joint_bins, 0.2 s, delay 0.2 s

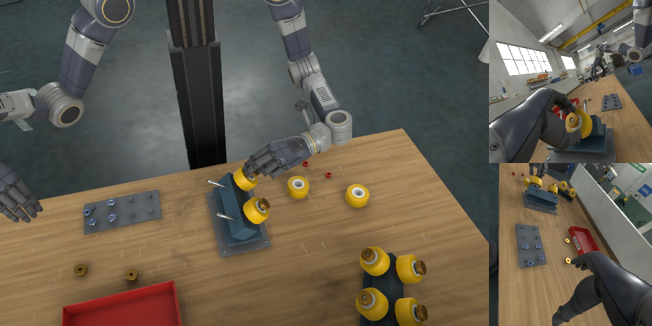R joints 69 44 -19 76 56 -113 -74, 389 -491 153, 0 0 -100, 71 70 0, 96, tips 15 -12 123, 21 106 124, 4 106 125, -13 107 122, -28 104 102. L joints 69 20 -72 88 98 -75 -68, 423 58 123, -1 -71 -70, -37 66 -66, 38, tips 16 -21 124, 23 -73 126, 6 -74 126, -10 -40 66, -22 -39 59. Torso joints 665. Base. Camera 1010 -122 870, -63 16 -76, 25 97 0

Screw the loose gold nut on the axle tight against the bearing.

128 128 128 128 128 128 128 255 128 128 128 128 128 128 128 128 128 128 128 128 128 128 128 164 82 125 144 75 104 153 101 128 128 128 128 128 128 128 128 128 128 128 128 128 128 128 128 128 128 128
